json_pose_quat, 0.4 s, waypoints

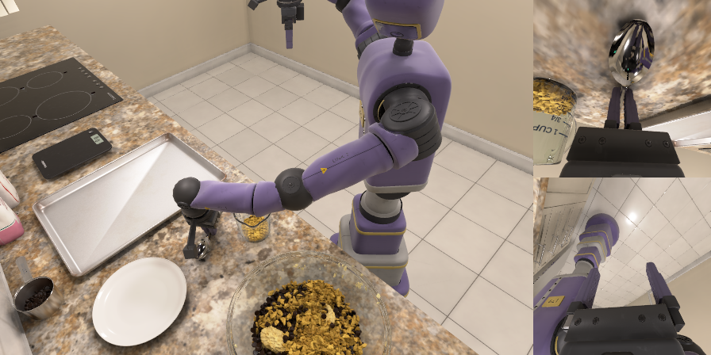R 267 -293 295, 0 0 -100, 0 -100 0, 68. L 467 177 16, -4 -21 -98, 98 -19 0, 6. Camera 247 688 697, 9 -71 -70, -100 -6 -7
{"right": {"position": [0.267, -0.293, 0.295], "rotation": [0.001, -1.000, 0.000, 0.001], "gripper": 0.068}, "left": {"position": [0.467, 0.177, 0.016], "rotation": [0.067, 0.766, 0.634, -0.081], "gripper": 0.006}}

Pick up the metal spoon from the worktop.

{"right": {"position": [0.267, -0.292, 0.295], "rotation": [0.000, -1.000, 0.000, 0.000]}, "left": {"position": [0.466, 0.177, 0.016], "rotation": [0.064, 0.766, 0.635, -0.081], "gripper": 0.035}}
